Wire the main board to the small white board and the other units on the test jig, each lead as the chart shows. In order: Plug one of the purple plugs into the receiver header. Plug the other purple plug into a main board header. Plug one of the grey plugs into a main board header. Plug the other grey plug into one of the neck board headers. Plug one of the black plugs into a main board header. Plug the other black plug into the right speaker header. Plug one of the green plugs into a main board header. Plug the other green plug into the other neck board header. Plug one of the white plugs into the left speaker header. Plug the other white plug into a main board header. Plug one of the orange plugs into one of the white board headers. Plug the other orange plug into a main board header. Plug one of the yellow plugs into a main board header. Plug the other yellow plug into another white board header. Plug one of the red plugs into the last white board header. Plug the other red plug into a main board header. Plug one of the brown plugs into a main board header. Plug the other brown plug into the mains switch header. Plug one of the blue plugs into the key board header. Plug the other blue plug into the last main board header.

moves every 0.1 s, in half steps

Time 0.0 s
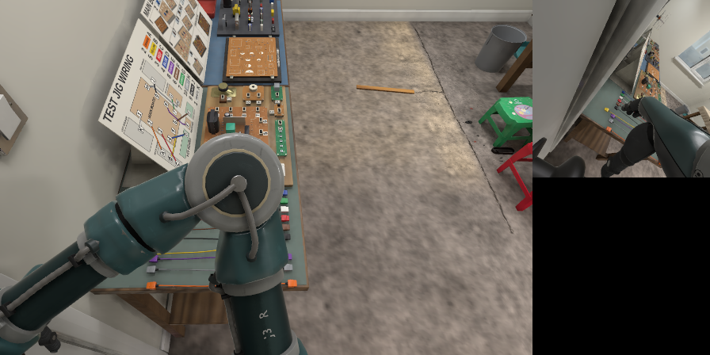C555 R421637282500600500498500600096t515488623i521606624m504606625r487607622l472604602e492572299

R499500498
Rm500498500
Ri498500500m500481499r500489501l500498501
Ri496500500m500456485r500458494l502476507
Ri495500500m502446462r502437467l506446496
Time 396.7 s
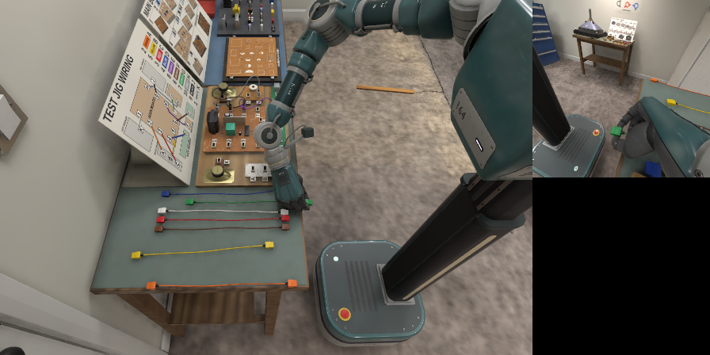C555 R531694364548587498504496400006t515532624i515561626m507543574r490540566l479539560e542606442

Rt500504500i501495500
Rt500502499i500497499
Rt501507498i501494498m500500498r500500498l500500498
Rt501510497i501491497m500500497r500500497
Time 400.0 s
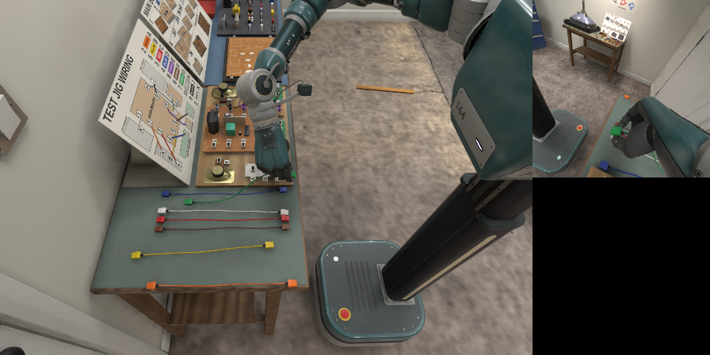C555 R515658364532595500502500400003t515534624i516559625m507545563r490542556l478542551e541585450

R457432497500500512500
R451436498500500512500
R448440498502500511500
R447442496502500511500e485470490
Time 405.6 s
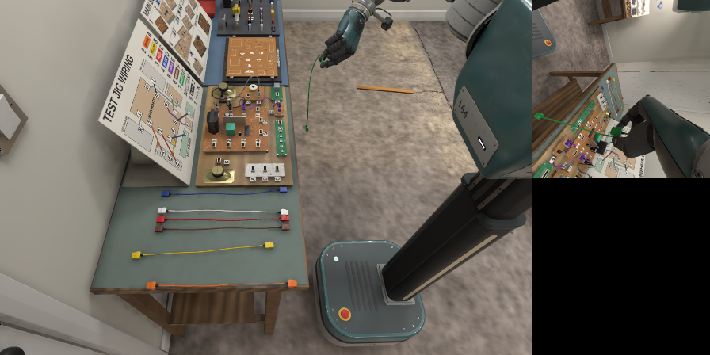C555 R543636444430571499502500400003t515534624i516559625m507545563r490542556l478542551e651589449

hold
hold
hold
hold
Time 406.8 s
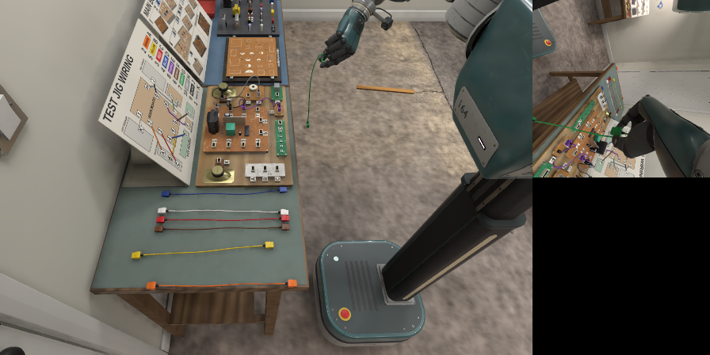C555 R543636444430571499502500400003t515534624i516559625m507545563r490542556l478542551e651589449

hold
hold
hold
hold
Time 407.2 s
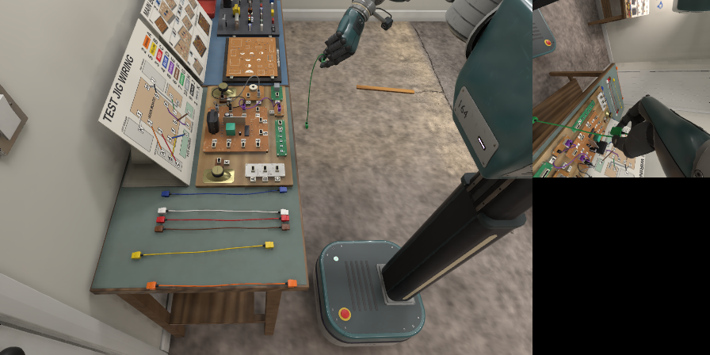C555 R543636444430571499502500400003t515534624i516559625m507545563r490542556l478542551e651589449

hold
hold
hold
hold
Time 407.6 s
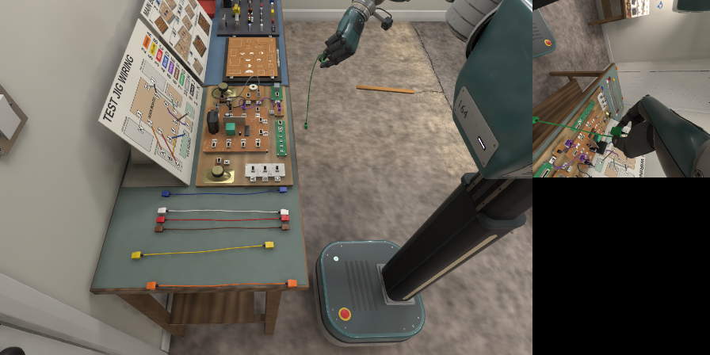C555 R543636444430571499502500400003t515534624i516559625m507545563r490542556l478542551e651589449

hold
hold
hold
hold
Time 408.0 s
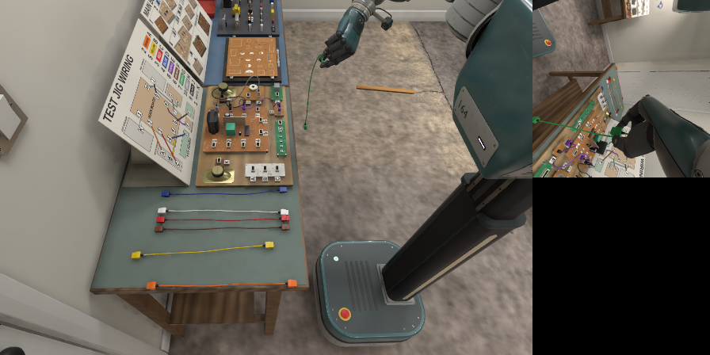C555 R543636444430571499502500400003t515534624i516559625m507545563r490542556l478542551e651589449

hold
hold
hold
hold
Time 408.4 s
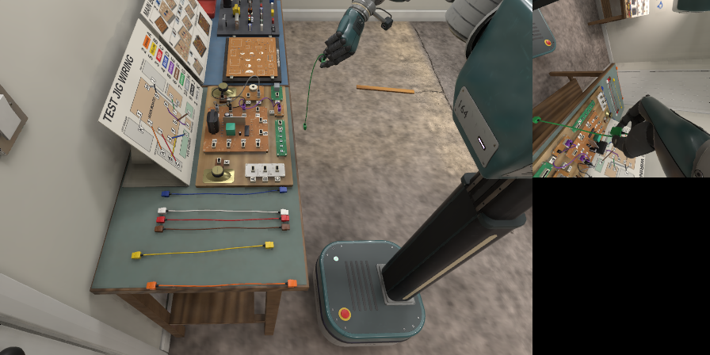C555 R543636444430571499502500400003t515534624i516559625m507545563r490542556l478542551e651589449

hold
hold
hold
hold
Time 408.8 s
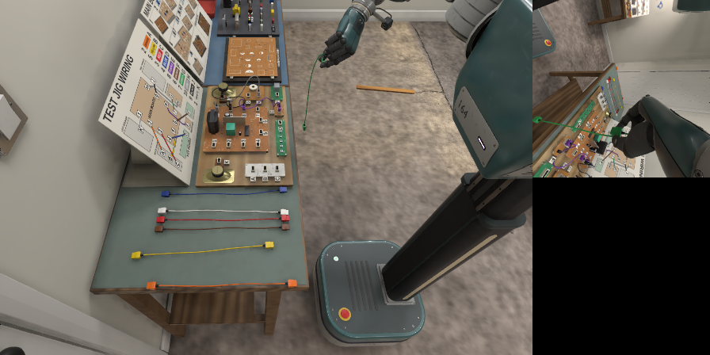C555 R543636444430571499502500400003t515534624i516559625m507545563r490542556l478542551e651589449

hold
hold
hold
hold
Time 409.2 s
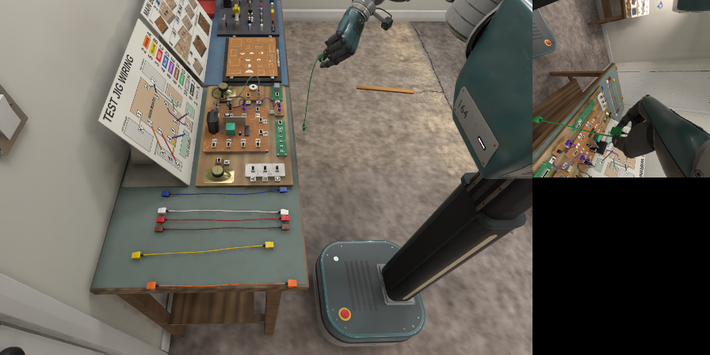C555 R543636444430571499502500400003t515534624i516559625m507545563r490542556l478542551e651589449

hold
hold
hold
hold
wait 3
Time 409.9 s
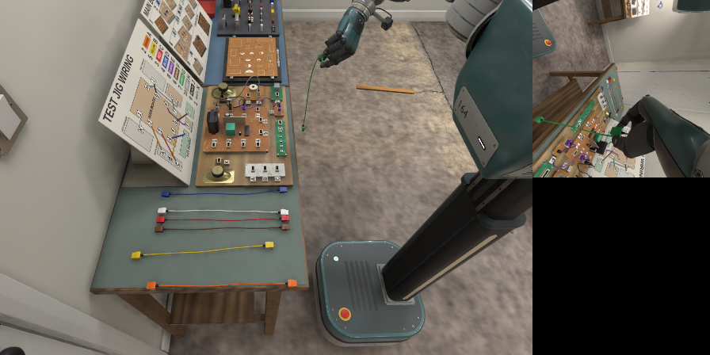C555 R543636444430571499502500400003t515534624i516559625m507545563r490542556l478542551e651589449

R496504498
R492508498498500501500
R489512497
R487518498
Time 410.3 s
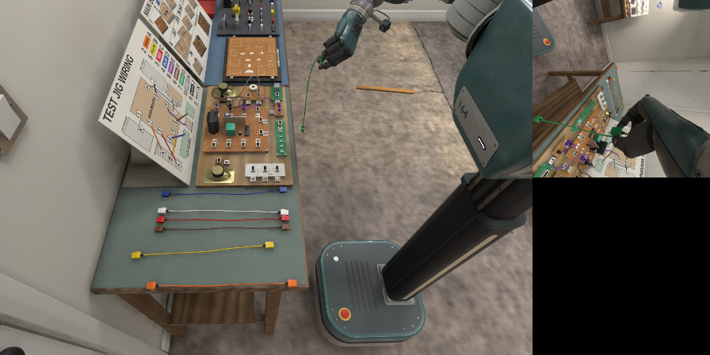C555 R542638444429571498502499400003t515534624i516559625m507545563r490542556l478542551e649590449

R483524498498498501500
R481526499
R478528499498498501500
R475530496498498501500
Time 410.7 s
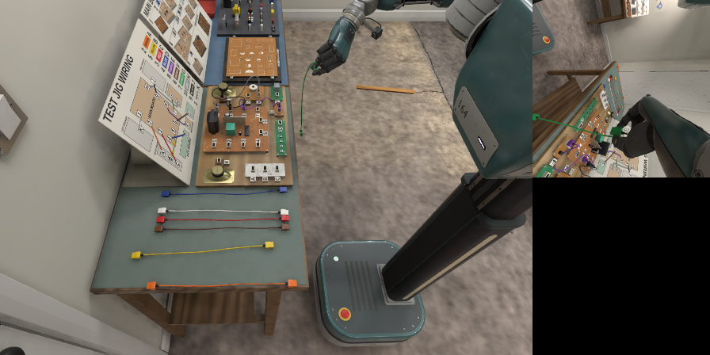C555 R538644444429570496503498400003t515534624i516559625m507545563r490542556l478542551e645591452

R470532496498500501500e470520515
R467530498498500501500
R466528497
R464528498
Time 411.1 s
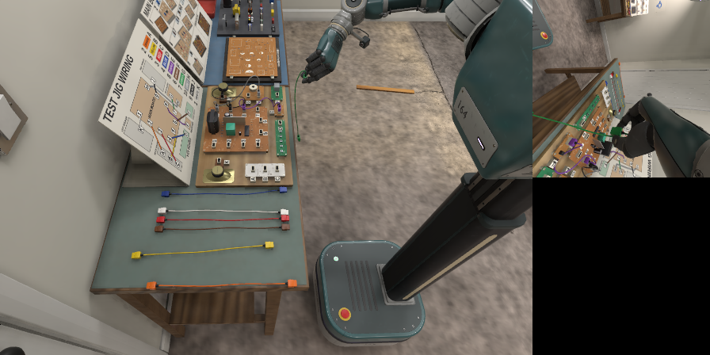C555 R531651444428570495504496400003t515534624i516559625m507545563r490542556l478542551e638595456

R463526496
R461524497e461516516
R461524497
R463524496
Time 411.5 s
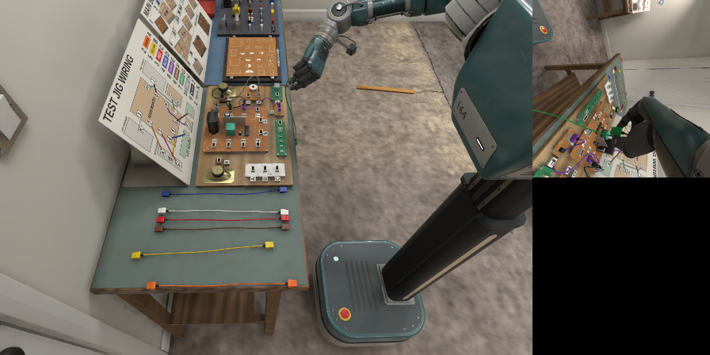C555 R522657444428570495504496400003t515534624i516559625m507545563r490542556l478542551e629597460

R473518497
R481510499
R489502502499498503500e476470518
R490498503e453412539
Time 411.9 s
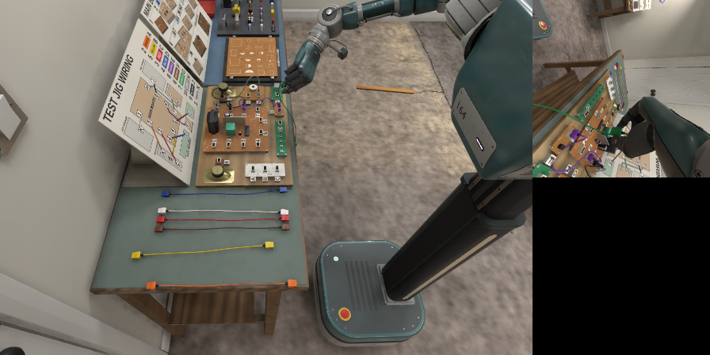C555 R517659444428569494504496400003t515534624i516559625m507545563r490542556l478542551e623595463

R484510496500500500500e422388545
R472524491e412426532
R462526494e420466518
R462522499500502500500e423478510
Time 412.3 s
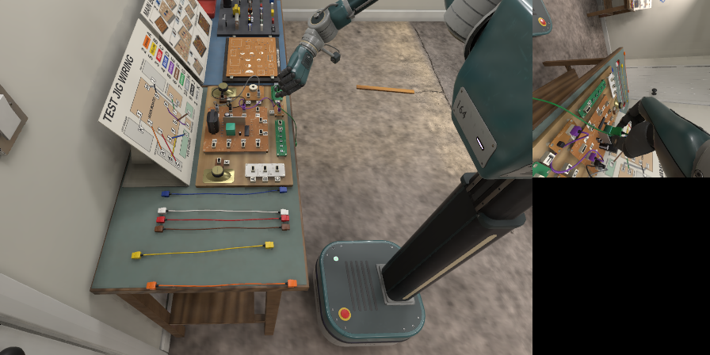C555 R511663443428569494504496400003t515534624i516559625m507545563r490542556l478542551e606578471

R464522498
R463522500
R467526498
R469528499e432498493
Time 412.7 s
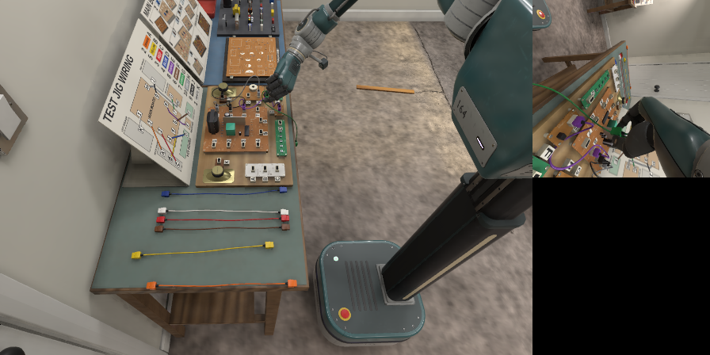C555 R503669444428569494504496400003t515534624i516559625m507545563r490542556l478542551e588573471

R474530499
R480528498
R485526497e466518489
R489524497
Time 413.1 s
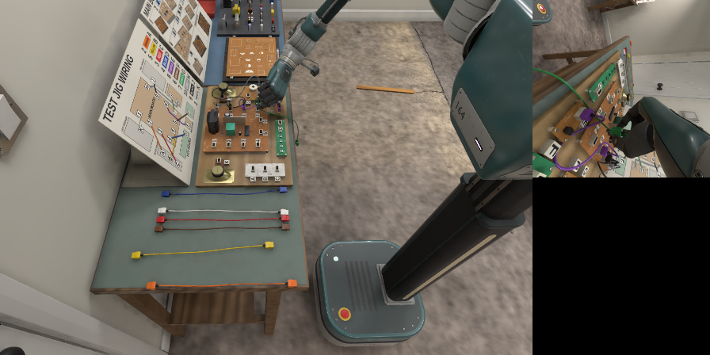C555 R498676444428569494504496400003t515534624i516559625m507545563r490542556l478542551e577575469

R496520498
R496512498
R499510498e494512497
hold
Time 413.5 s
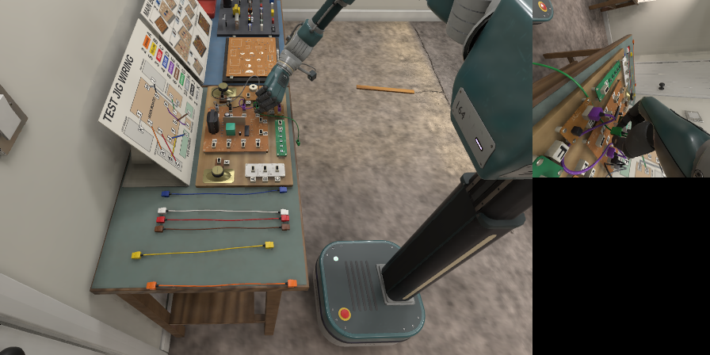C555 R496680443428569494504496400003t515534624i516559625m507545563r490542556l478542551e574578469

R502500499
hold
hold
hold
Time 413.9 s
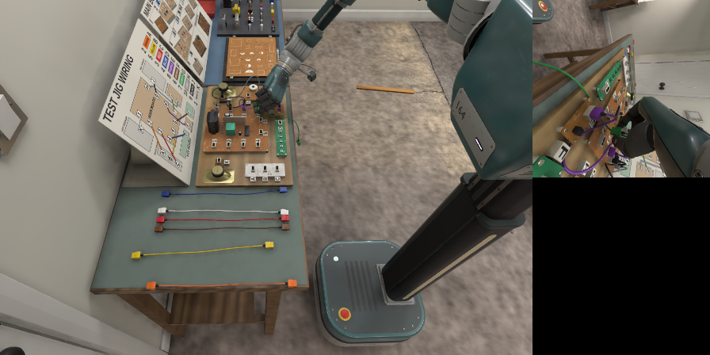C555 R496680444428569494504496400003t515534624i516559625m507545563r490542556l478542551e574578468

R503500498
R503504498
R503506498498498501500
R502504499e496512498
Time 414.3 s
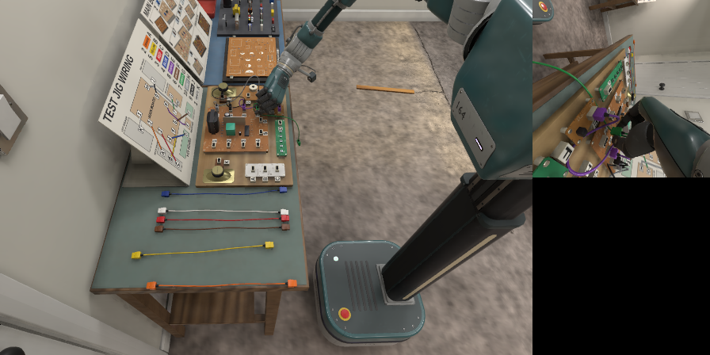C555 R497681444428569493504495400003t515534624i516559625m507545563r490542556l478542551e573579468

R503502501
R504500502
R502496503
R500496504e504508500
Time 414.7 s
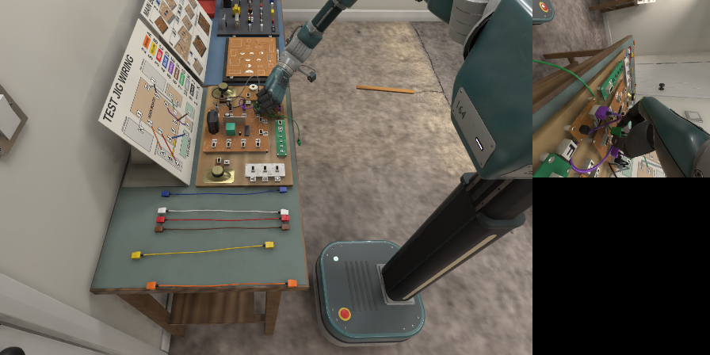C555 R497681445428569493505495400003t515534624i516559625m507545563r490542556l478542551e574580468

R501496506
R503498505
R500498504
R500498504
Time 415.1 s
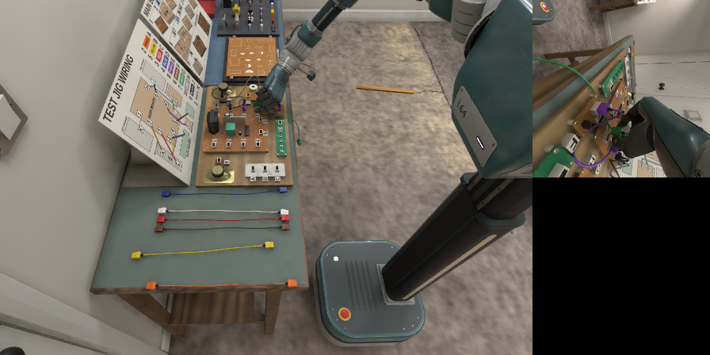C555 R496681446428569493505495400003t515534624i516559625m507545563r490542556l478542551e575581468

R503498505
R503498505
R503498505
R502498503
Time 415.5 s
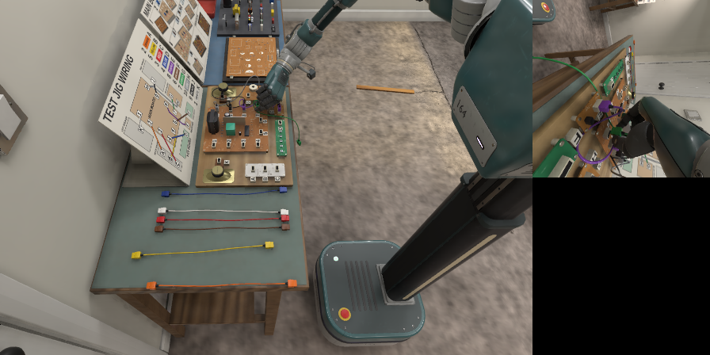C555 R497681448428569493505495400003t515534624i516559625m507545563r490542556l478542551e575581468

R502498503
R501498506
hold
R503498501
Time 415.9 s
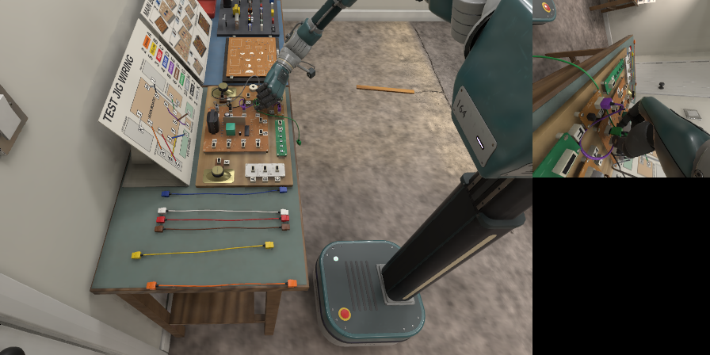C555 R497681449428569493505495400003t515534624i516559625m507545563r490542556l478542551e575581468

hold
hold
hold
hold
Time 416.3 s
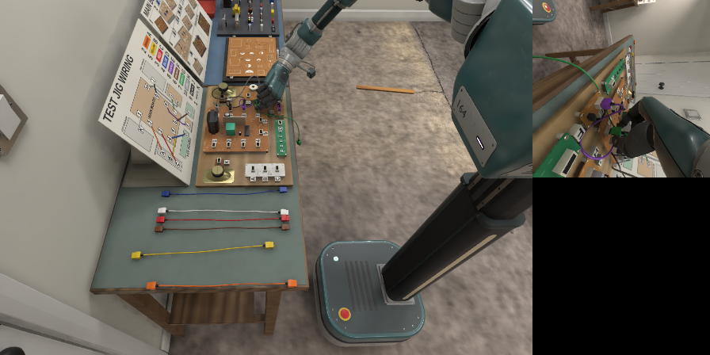C555 R497681449428569493505495400003t515534624i516559625m507545563r490542556l478542551e575581468

hold
hold
hold
hold
hold
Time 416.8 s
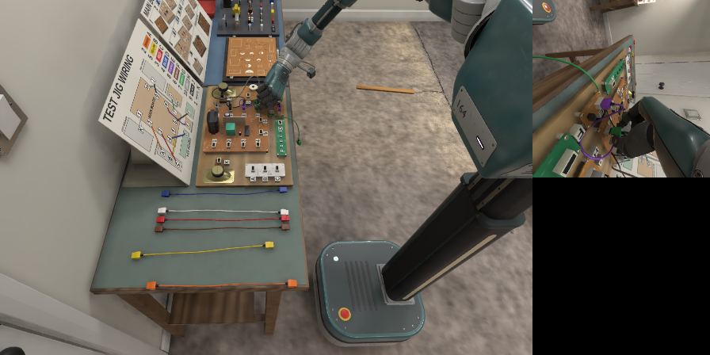C555 R497681449428569493505495400003t515534624i516559625m507545563r490542556l478542551e575581468

R501498497
hold
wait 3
R502498499
R502500499
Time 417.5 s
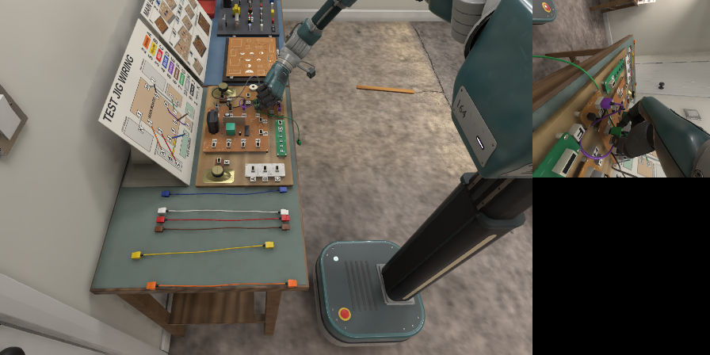C555 R497681449428569493505495400003t515534624i516559625m507545563r490542556l478542551e575581468

hold
R502500499
R502500499
hold
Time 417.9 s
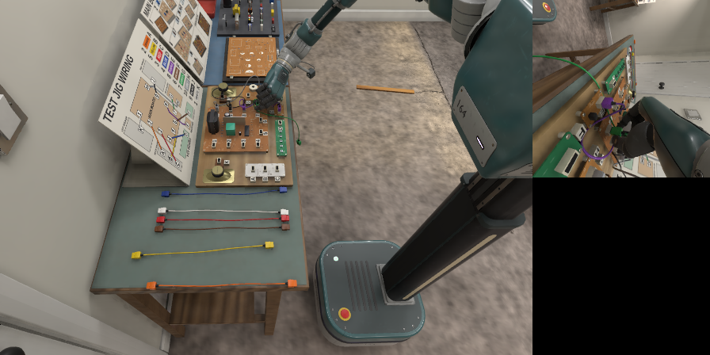C555 R496682449428569493505495400003t515534624i516559625m507545563r490542556l478542551e574581468

R501500497
R501502497
R503502498
R503502498
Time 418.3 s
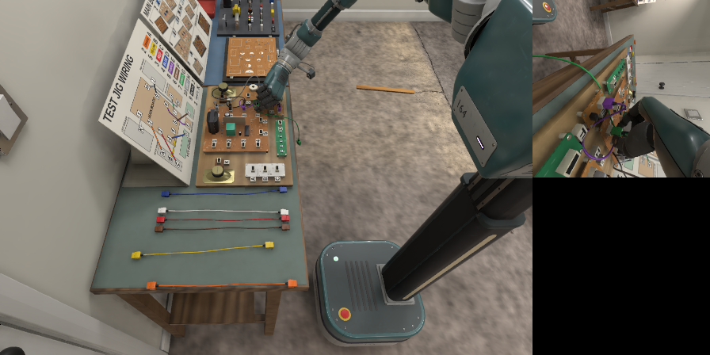C555 R497682449428569493505495400003t515534624i516559625m507545563r490542556l478542551e574581468

R502504499
hold
R502498499
hold
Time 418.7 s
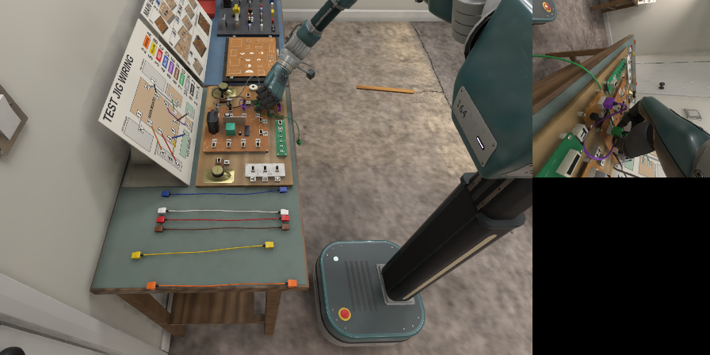C555 R496682449428569493505495400003t515534624i516559625m507545563r490542556l478542551e574582468

hold
hold
hold
hold
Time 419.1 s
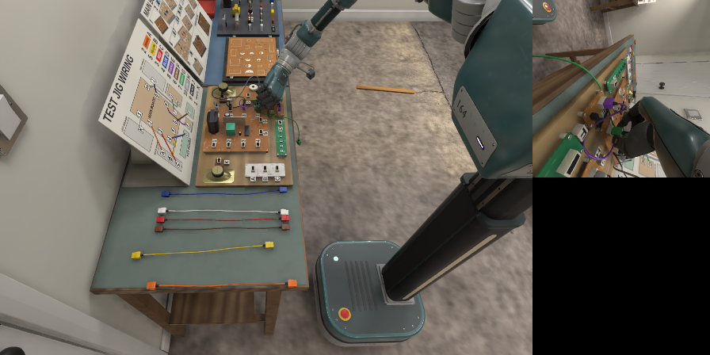C555 R496682449428569493505495400003t515534624i516559625m507545563r490542556l478542551e574582468

hold
hold
hold
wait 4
R502500499498502501500
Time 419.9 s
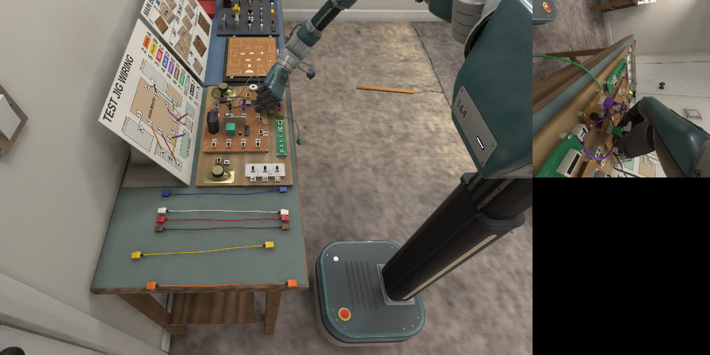C555 R496682449428569493505495400003t515534624i516559625m507545563r490542556l478542551e574581468

R503502498496502500500
hold
R503502498497502499500
R502504499496502500500
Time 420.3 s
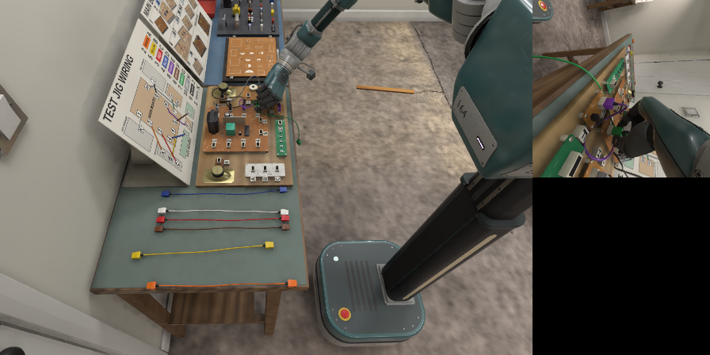C555 R496682449428569493504493400003t515534624i516559625m507545563r490542556l478542551e574582468

R502504499496502500500
R503504498497502499500
R503504498497502499500
R503506498
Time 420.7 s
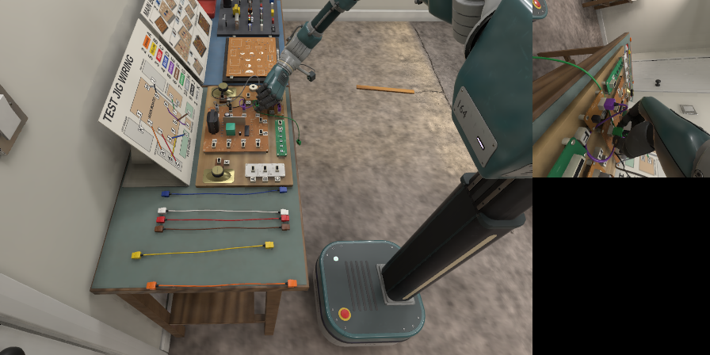C555 R496683449428568492502489401003t514534624i516559625m507545563r490542556l478542551e573583467

R504508500
R506508499499502498500
R505508497497502499500
R504508500
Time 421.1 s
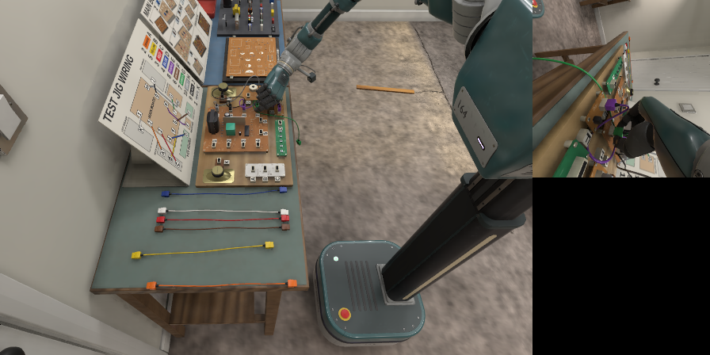C555 R497683449427568491501488401002t513535624i516559626m507545563r490542556l478542551e573584467

R504508500499500498500
R504510500
R506510499499502498500t504518494i503480493r500501500
R506510499
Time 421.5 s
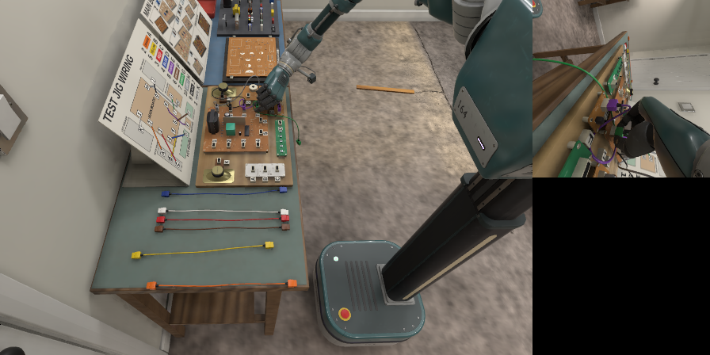C555 R497684449428568491500487401002t512535624i515560626m507545563r490542556l478542551e572584467

R503508498499500498500
hold
R503506498
hold
R503506498500500500500
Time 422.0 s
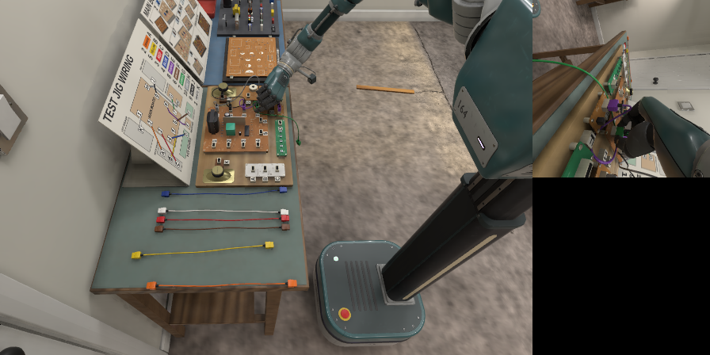C555 R497684449428568490500486401002t511536623i515560626m507545563r490543556l478542551e572585467

hold
hold
R503504498503498498500
R503504498506498499500
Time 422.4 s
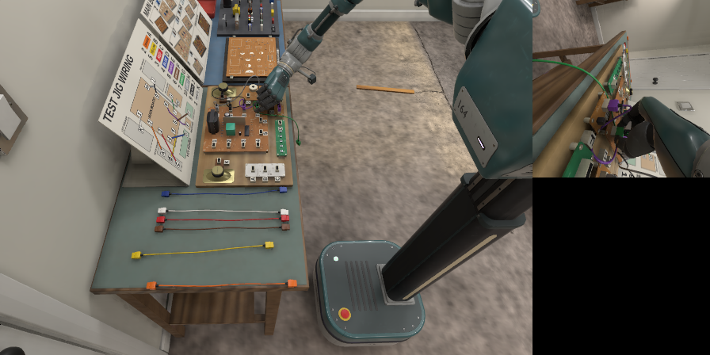C555 R497684449428568490500486401002t511536624i515560626m507545563r490543556l478542551e572585467

R503504498506498499500
R503502498504496500500
R503502498504496500500
R501500497507498500500
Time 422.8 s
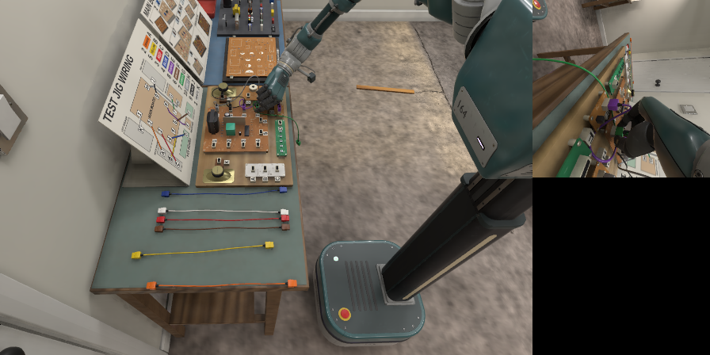C555 R497684449428568491502489401002t512535624i515560626m507545563r490543556l478542551e572584467

R501500497507498500500
R502500496504496500500
R501500497504498500500
hold
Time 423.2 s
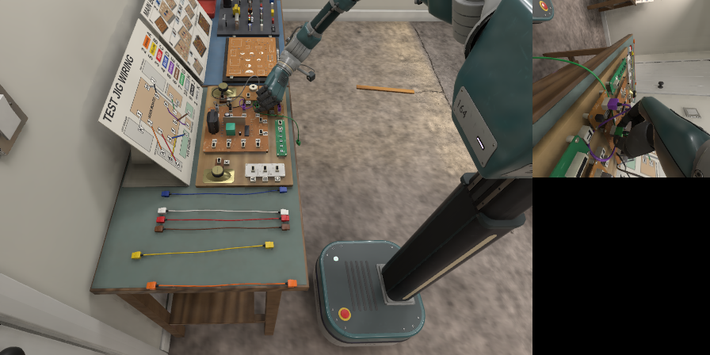C555 R497684449428569493504493400002t513535624i515560626m507545563r490543556l478542551e573583467

hold
hold
hold
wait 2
R503496498
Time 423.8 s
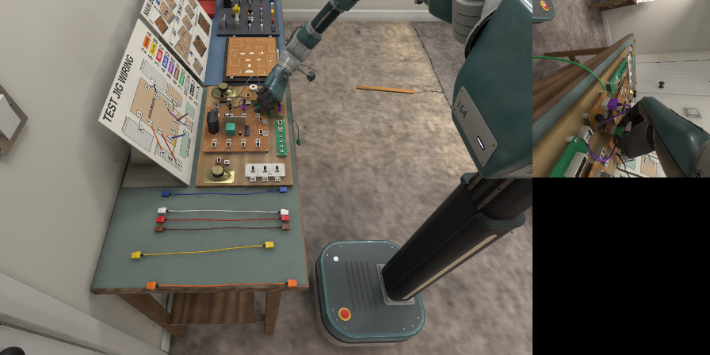C555 R497684449428569493504494400002t513535624i515560626m507545563r490543556l478542551e573583468

R503494498
hold
hold
hold
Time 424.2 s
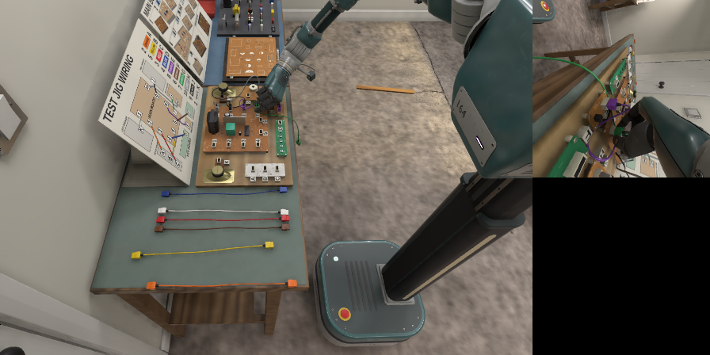C555 R497684449428569493504494400002t514535624i515560626m507545563r490543556l478542551e574583468

hold
hold
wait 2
Rt503517495i503482493l500500501
Rt502508497i502491496m500498503r500498503l501499503
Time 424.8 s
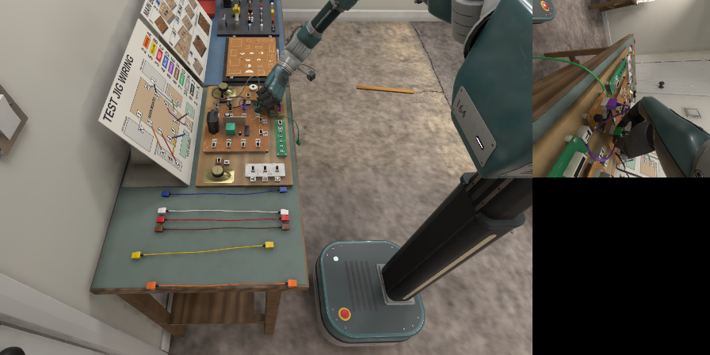C555 R497684449428569493504494400003t514535624i515559626m507545563r490543556l478542551e574583468

Rt501498500i500502499m499500506r501497506l501498507
Rt501494500i500506500m499499507r500498509l500498504
Rt500494500i499506500
Rt500495500m500500502l500500502
